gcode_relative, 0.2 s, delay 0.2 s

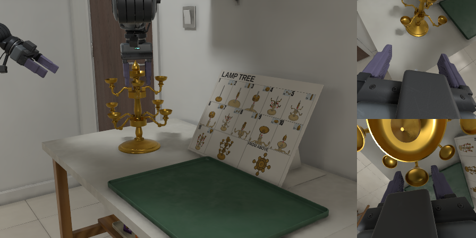R 323 -100 247, 0 0 -100, 56 -83 0, 57. L 309 238 275, 24 -77 -59, -95 -30 0, 94. Base. Camera -828 -702 450, 90 36 -25, 37 -93 -2

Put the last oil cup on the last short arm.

T1 G91 G1 X-1.4 Y-1.1 Z13.4
